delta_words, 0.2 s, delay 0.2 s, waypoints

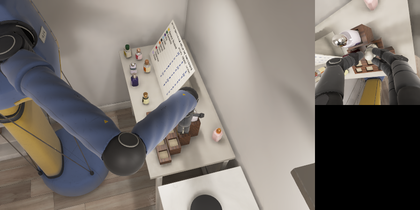R 146 1280 747, 7 96 25, -15 26 -95, 22, tips 0 -22 177, 15 21 178, -15 23 178. Base. Camera 1456, 1 83 55, 100 -1 0

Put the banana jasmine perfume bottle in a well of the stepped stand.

R near 1 open 12t500494500i500505500m500505500
